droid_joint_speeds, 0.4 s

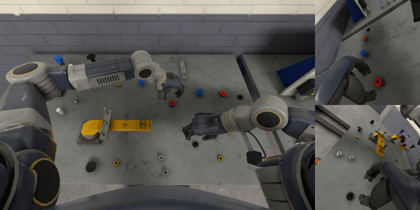R joints 86 89 -111 138 96 -45 -38, 244 -147 97, 0 1 -100, 16 99 1, 40, tips 15 19 124, 24 75 125, 6 75 125, -10 40 66, -22 39 60. L joints 22 75 -93 94 73 -52 4, 440 -64 77, 0 1 -100, -35 94 1, 44, tips 15 -17 124, 24 -76 126, 7 -76 125, -10 -40 66, -21 -39 59. Torso joints 605. Base. Head 0 60. Camera 99 -2 589, 50 0 -87, 0 -100 0

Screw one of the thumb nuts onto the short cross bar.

[0.11, -0.23, -0.55, -0.22, -0.36, 0.21, -0.27, 0.58, 0.000, 0.000, 0.000, 0.000, 0.000, 0.000, 0.000, 0.000, 0.000, 0.000, 0.000, 0.000, 0.000, 0.000, 0.000, -0.08, -0.07, -0.03, -0.08, -0.07, 0.05, -0.02, 0.54, 0.000, 0.000, 0.000, 0.000, 0.000, 0.000, 0.000, 0.000, 0.000, 0.000, 0.000, 0.000, 0.000, 0.000, 0.000, 0.000, 0.000, 0.000, 0.000, 0.00, 0.00]
